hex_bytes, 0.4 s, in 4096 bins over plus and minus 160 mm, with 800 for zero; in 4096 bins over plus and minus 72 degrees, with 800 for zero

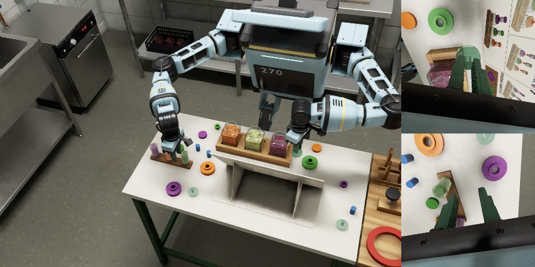R -237 1250 1007, 0 100 0, -37 0 -93, 34. L 249 1238 991, 1 100 0, -66 0 -75, 13. Base. Camera 1410, -8 74 66, 99 11 0

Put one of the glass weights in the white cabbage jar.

7FA8017FD800800800B0829E8236BD800800800F10800800800
